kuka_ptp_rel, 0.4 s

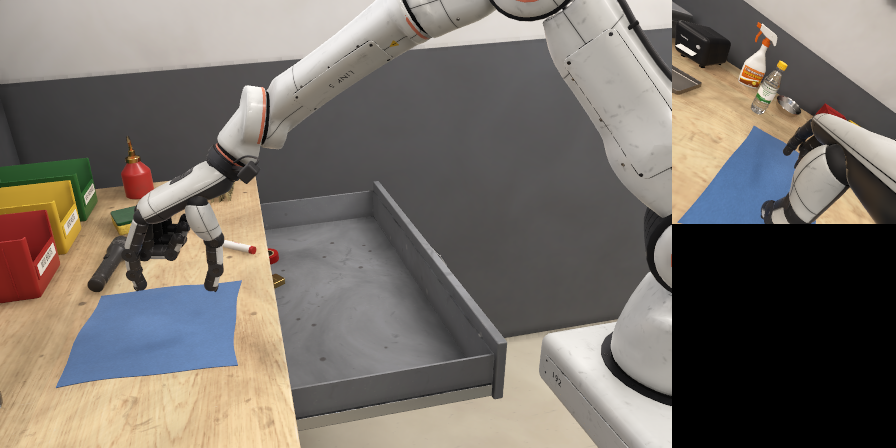R joints 36 29 92 43 35 -78, 696 -317 254, 13 5 -99, 99 -9 13, 59, tips 22 11 177, 22 119 178, 9 62 106, -14 57 94, -30 56 85. Torso joints 540. Camera 560 478 669, -15 -90 -40, -98 18 -6

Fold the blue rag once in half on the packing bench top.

PTP_REL {A1 1.40, A2 10.17, A3 -7.63, A4 6.58, A5 9.68, A6 -19.49}
GRIP(49.1)
SET_thumb({thumb_x 0.1, thumb_y 4.7, thumb_z 0.0})
SET_index({index_x 0.0, index_y -4.3, index_z 0.1})
